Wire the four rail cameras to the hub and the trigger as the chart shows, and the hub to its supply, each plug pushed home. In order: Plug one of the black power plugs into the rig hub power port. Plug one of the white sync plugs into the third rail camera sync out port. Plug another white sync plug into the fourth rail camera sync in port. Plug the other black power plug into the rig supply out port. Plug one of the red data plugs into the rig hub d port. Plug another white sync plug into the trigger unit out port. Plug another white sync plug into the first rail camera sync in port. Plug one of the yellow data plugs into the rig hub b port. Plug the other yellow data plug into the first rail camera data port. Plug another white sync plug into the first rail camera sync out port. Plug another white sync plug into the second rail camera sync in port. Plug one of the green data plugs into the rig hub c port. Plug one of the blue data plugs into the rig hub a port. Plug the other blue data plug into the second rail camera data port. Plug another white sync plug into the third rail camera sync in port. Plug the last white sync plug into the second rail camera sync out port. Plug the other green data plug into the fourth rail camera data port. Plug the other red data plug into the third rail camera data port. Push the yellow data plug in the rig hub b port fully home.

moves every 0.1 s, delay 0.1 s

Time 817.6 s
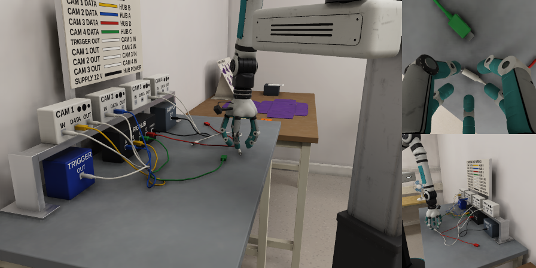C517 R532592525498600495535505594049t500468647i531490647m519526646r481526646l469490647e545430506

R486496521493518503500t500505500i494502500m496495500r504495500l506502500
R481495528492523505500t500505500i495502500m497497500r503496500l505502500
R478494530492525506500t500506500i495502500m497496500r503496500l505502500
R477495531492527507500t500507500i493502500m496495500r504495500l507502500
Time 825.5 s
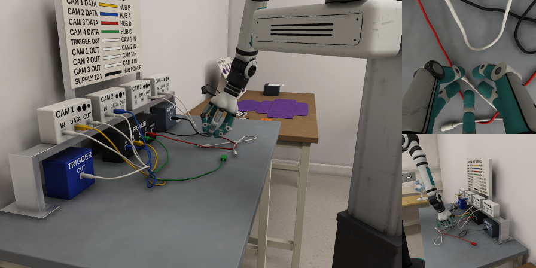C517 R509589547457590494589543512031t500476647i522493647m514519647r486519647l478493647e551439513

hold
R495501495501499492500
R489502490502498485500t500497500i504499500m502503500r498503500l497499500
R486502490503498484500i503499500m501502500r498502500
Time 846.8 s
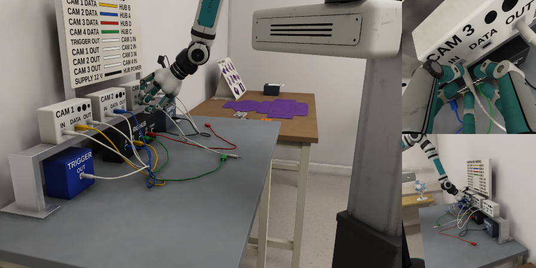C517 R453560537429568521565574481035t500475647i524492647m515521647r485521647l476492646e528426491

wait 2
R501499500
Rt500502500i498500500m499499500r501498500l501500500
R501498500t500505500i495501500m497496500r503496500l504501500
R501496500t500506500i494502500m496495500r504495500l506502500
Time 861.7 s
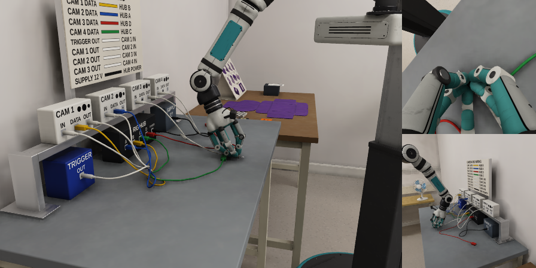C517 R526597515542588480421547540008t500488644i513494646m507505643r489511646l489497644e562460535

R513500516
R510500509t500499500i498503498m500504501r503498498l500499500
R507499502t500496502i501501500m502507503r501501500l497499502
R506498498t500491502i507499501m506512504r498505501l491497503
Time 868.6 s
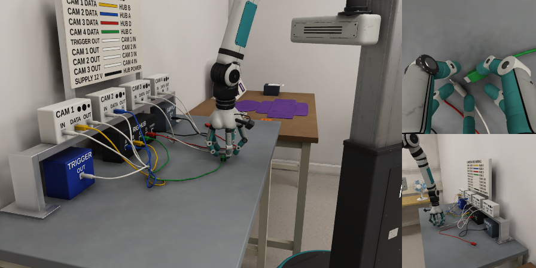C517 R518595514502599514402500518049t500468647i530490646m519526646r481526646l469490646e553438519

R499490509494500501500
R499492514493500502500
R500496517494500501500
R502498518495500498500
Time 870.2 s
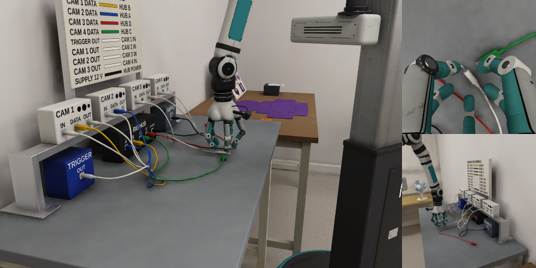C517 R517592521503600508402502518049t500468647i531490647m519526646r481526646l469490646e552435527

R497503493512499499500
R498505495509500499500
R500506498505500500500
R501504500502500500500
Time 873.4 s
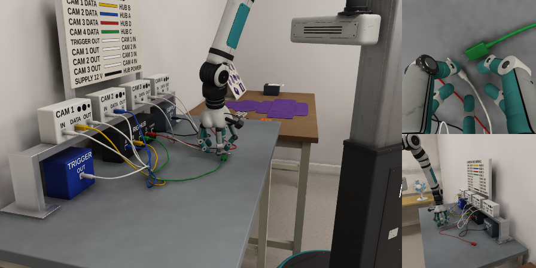C517 R511594519505596527402500518049t500468647i531490647m519526646r481526646l469490646e552442519

R501504500
R505502500
R509500500
R513500499
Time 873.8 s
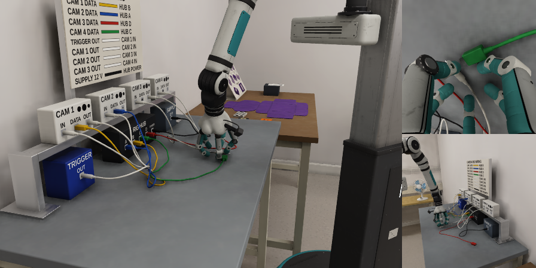C517 R512596519506594534402500518049t500468647i531490646m519526646r481526646l469490646e552447516

R514500498
R514500497
R511499498
R506496500498500500500i502499501
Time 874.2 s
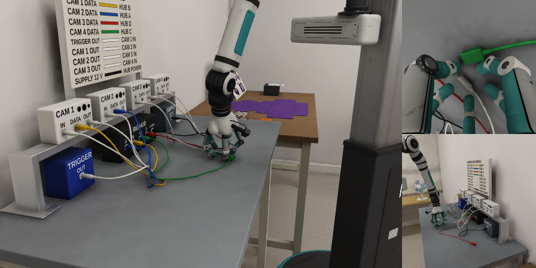C517 R517596518506594534402499518049t500468647i530490646m519526646r481526646l469490646e553445514

R500492501495500501500
R496489503490500501500
R496488506486500502500
R499491509484500503500i499500500
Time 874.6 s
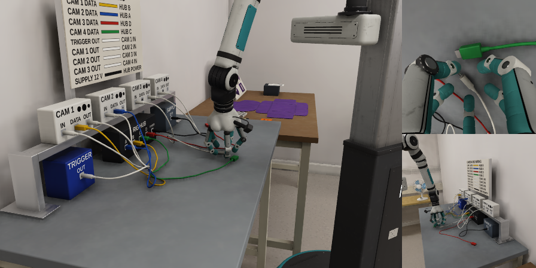C517 R517594518505596527402500518049t500468647i531490647m519526646r481526646l469490646e553440517

R503496511484500502500
R505499512486500499500
R505500511489501497500
R503500506494500498500
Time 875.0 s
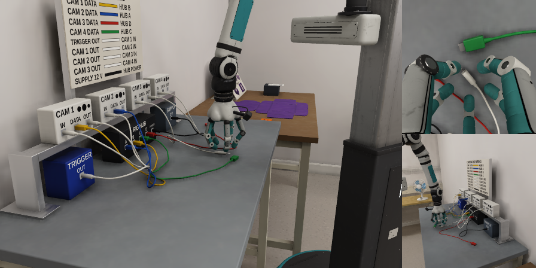C517 R518592521503600505402502518049t500468647i531490647m519526646r481526646l469490646e552434528

R502499502498500499500
R501499500
hold
R500501500t500502500i498501500m499500500r501499500l501500500
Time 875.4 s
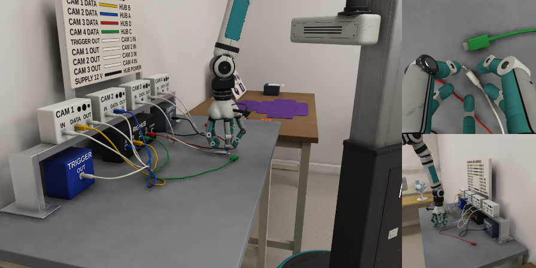C517 R518592523505600500402505518049t500468647i531490647m519526646r481526646l469490646e551434531

R496508501t500505500i496502500m497497500r503496500l504501500
R492515502i495502500m496495500
R494513502500499500500t500505500i495502500m498497500r503496500l504502500
R499506501t500505500i495502500m498496500r503496500l504502500
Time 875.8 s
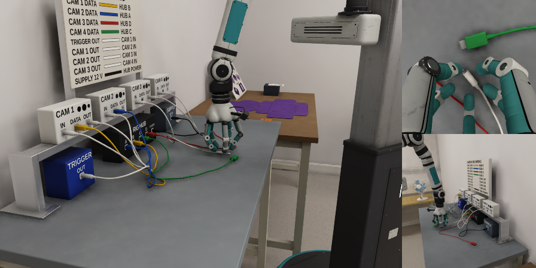C517 R516595523505600500402505518042t500472647i528491647m517524646r483524647l472491646e550438531

R502502500i496501500m498496500r503496500l504502500
R503502500t500501500i499500499m499499500r501499500l502501500
R502502500t500501500i497501499m499499500r501499500l502500500
R502502500r500499499
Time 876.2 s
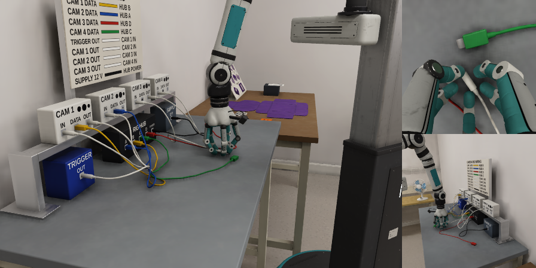C517 R516598523505600500402505518033t500476647i523493647m515520646r486520647l476493646e549440531

R502501500t500501500
R503501500
hold
hold
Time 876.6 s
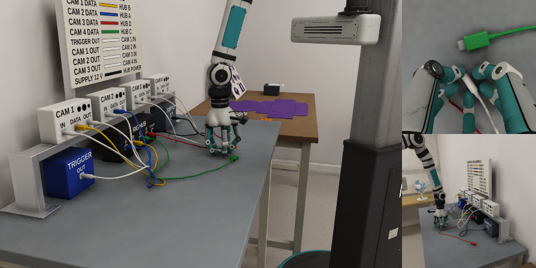C517 R516598523505600500402505517031t500477646i521493646m515520646r486519646l477492646e549440531

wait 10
Rt500502499i496501498m498497498r502497499l504501498
hold
Ri497501499
R501500500
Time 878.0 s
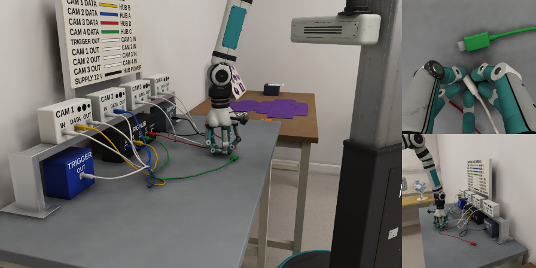C517 R517598523505600500402505518027t500479645i518494644m513518645r488517645l480493645e549440531

hold
hold
R501500500499500498500i501500500l499500500
R500500500499500495500t500500501m500501501r500501501
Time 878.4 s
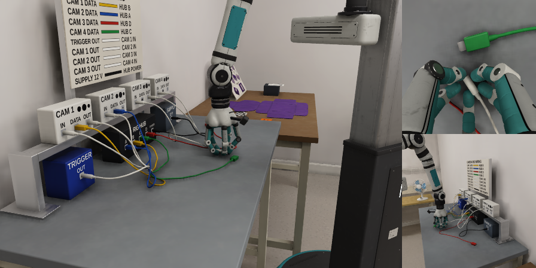C517 R517598523506600500402506517026t500479645i517494645m513517645r488516645l480493645e549440531

R499498501498500490500t500499501i502499501l498500501
R498497501497500486500
R498497501497500484500
R498497501497500484500
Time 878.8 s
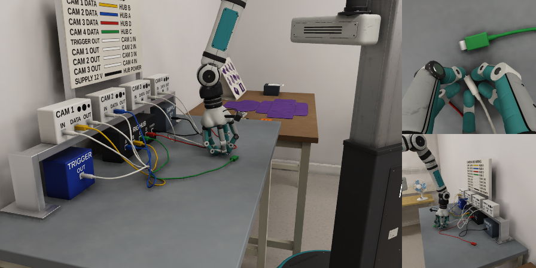C517 R516598523522597496404522517027t500479646i519494645m513518646r488517646l479493645e548444533

R498498501497500484500
R497499501497501484500
R497499501497500484500
R498499501497500484500
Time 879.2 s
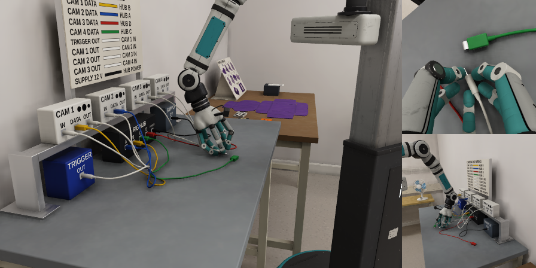C517 R515597523545589492412545516027t500479646i519494645m513518646r488517646l479493645e545455536

R498499500497500484500
R498499501497500485500
R500499501498500490500
hold
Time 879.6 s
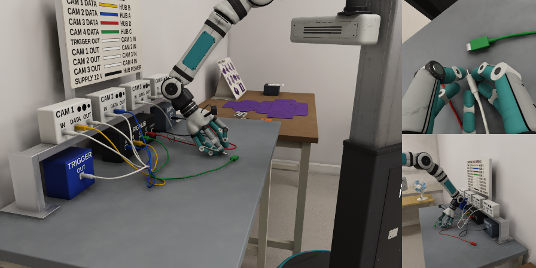C517 R514596523563577489425564513027t500479646i519494645m513518645r488517646l479493645e544472538

hold
hold
hold
hold
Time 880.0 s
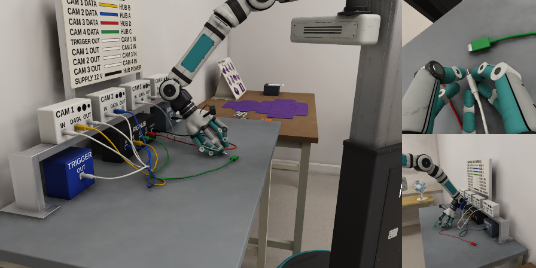C517 R515596523564576488426565513027t500479646i519494645m513518645r488517646l479493645e545475539

hold
Rr500501500
hold
hold
R500499500
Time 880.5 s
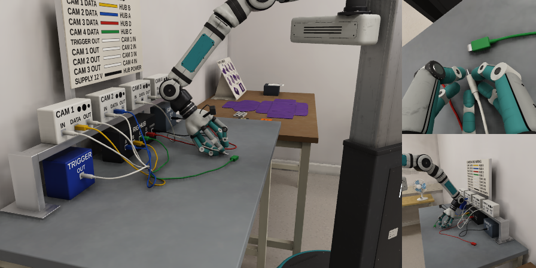C517 R515596523564576489425565513027t500479646i519494645m513518645r487517646l479493645e545475539

R499498501t500503499i496501499m498498499r502497499l504501499
R499497501t500505498i493502497m496495497r504494497l507502497
R499495500t500505498r504494497
R500492499t500504499i495502498m496495498r504495498l505502498
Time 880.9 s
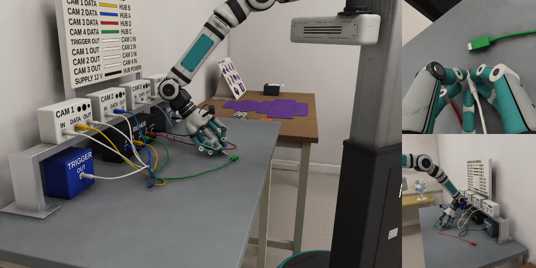C517 R514596524564576489426565513021t500482645i515495644m512515644r489514645l483495644e545475539

R501490499t500502499r504497498
R501489499
R501490499t500501500l501500500
R501493499i499500500
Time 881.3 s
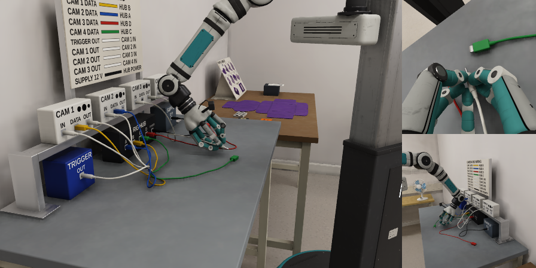C517 R513592523564576489425565513016t500485643i511496643m512512644r489511644l486496643e544471539

hold
hold
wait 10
R501497500500499501500
R500491499501491504500t500502499i498501499m495497498r505497498l502501499
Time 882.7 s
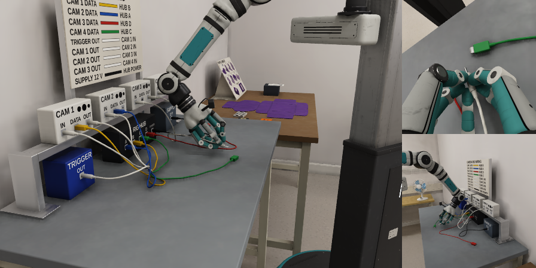C517 R513591523564576489425565513016t500485644i511496643m512512644r489511644l487496643e544470539

R499483497501481508500t500504498i495502497m493495496r506495496l505502497
R498477495500472508500m493494496r507495496
R496473494500466506500t500504498i494502497m493494495r507494496l505502497
R493473494500464504500
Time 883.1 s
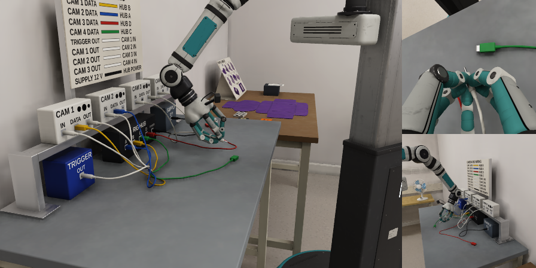C517 R512585523558581504419558494013t500487643i509497642m511511644r489510643l489496641e545460533

R491475495500464501500m493495496
R489477495501464498500
R486480494503464497500t500503499m493494496r508495496l504502499
R485483493504464497500
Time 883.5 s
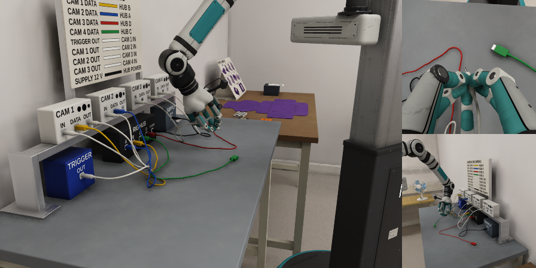C517 R508575521546582532433557453012t500488643i509497642m511510643r489509644l490496641e549451523

R486486492504464497500t500504498r508494495l504502498
R485487492505464498500i494502497r509494495l505502498
R484487492506463498500
R484487492504463499500t500504498m492494495
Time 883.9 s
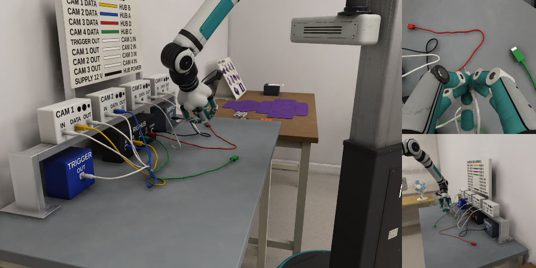C517 R500569518525578557468562429011t500488643i509497642m510510644r489509644l491497642e553449513

R484488492502464500500l504502497
R484488492501464501500t500505498i494502496
R483489492500464501500
R480490493500464500500
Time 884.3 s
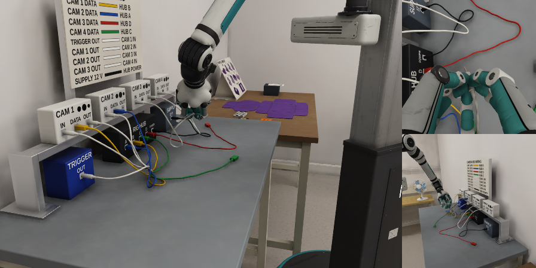C517 R492564515492575565510566425011t500488643i508497643m510510644r489509644l491497642e558441507

R477492494500464500500i493502496m492493495r509493494l505502497
R473493494500464501500
R468493495500464501500
R461495496500465501500
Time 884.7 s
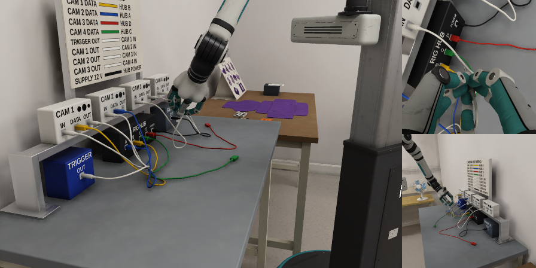C517 R480560511459575552547566441011t500488644i508497642m510510644r489509644l491497642e560432509

R455497497499467501500
R455500502499475500500
R459501508499484501500
R469500509499491501500
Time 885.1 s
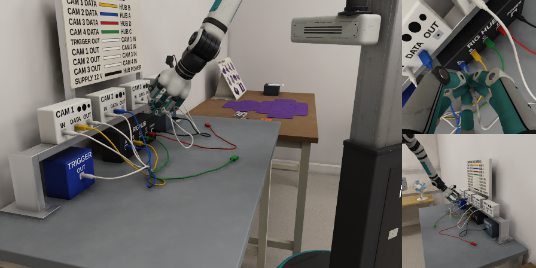C517 R462559509441575528568566468011t500488644i508497643m510510644r489509644l491497642e557431516

R481499507500496501500
R489498505500499501500
R494499503
hold
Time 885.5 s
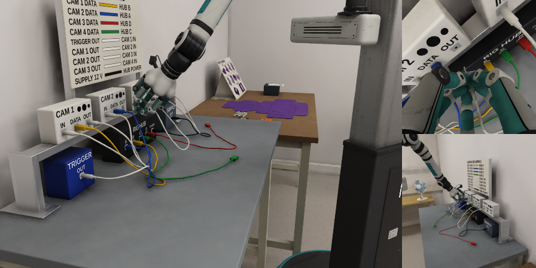C517 R452559511438575523570566475011t500488644i508497643m510510644r489509644l491497642e554435520

R500499502
hold
hold
hold
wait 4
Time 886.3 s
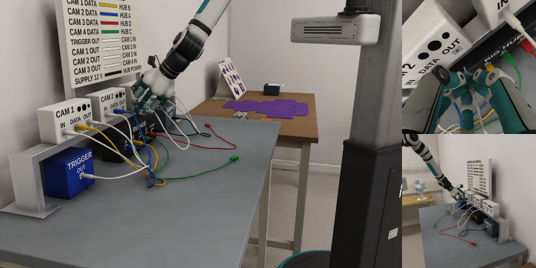C517 R451559511438575523570566474011t500488644i508497643m510510644r489509644l491497642e554436520

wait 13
R500498504502498505500
R498497508503496511500
R496497509504495512500
R494498508503496511500
